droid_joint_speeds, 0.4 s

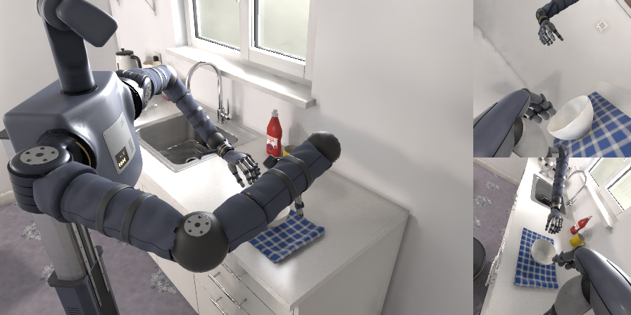R joints 83 22 -76 75 112 -79 -59, 539 -6 1222, 0 0 -100, -34 94 0, 96, tips 15 -13 123, 21 105 125, 4 106 126, -13 107 122, -28 104 102. L joints -13 80 -40 97 29 43 23, 394 341 1016, 47 -46 -76, -52 55 -65, 51, tips 15 -13 124, 21 -80 125, 4 -79 126, -13 -80 121, -28 -83 109. Torso joints 908. Camera 498 -744 1789, -11 85 -52, 99 11 -3

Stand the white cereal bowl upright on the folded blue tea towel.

[0.00, 0.00, 0.00, 0.00, 0.00, 0.00, 0.00, 0.00, 0.000, 0.000, 0.000, 0.000, 0.000, 0.000, 0.000, 0.000, 0.000, 0.000, 0.000, 0.000, 0.000, 0.000, 0.000, 0.16, 0.34, -0.04, -0.06, -0.50, -0.29, 0.77, 0.47, 0.000, 0.000, 0.000, 0.000, 0.000, 0.000, 0.000, 0.000, 0.000, 0.000, 0.000, 0.000, 0.000, 0.000, 0.000, 0.000]
